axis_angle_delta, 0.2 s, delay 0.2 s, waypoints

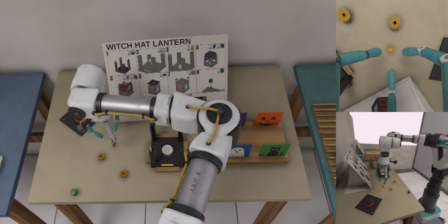R 564 -23 69, 0 0 -100, 86 51 0, 43, tips 0 -28 200, 24 14 199, -24 14 199. Base. Camera 8 -271 1048, 55 4 -83, 1 -100 -4

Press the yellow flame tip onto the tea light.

position: -0.3 -0.1 -4.2; rotation: -0.66 0.75 0.01 0.3; gripper: 3.1; thumb: 0.0 0.7 0.0; index: -0.4 -0.2 0.0; middle: 0.4 -0.2 0.0
base: 0.0 0.1 0.0
